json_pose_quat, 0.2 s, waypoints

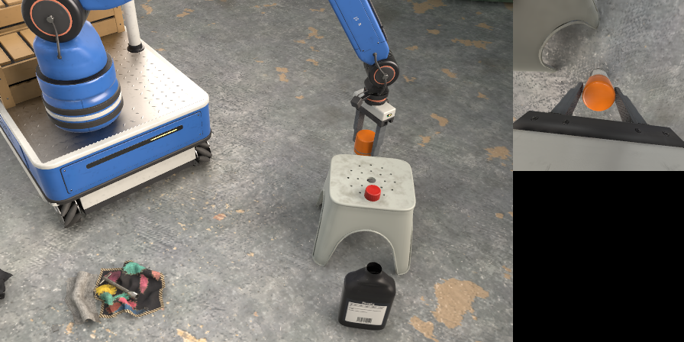R 744 603 138, 0 -1 -100, -100 9 0, 74. Camera 1515 -403 1130, -59 45 -67, 60 80 0
{"arm": {"position": [0.744, 0.603, 0.138], "rotation": [0.003, 0.673, -0.740, 0.001], "gripper": 0.074}}

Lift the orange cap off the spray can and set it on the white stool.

{"arm": {"position": [0.744, 0.603, 0.142], "rotation": [0.004, 0.705, -0.709, 0.001]}}
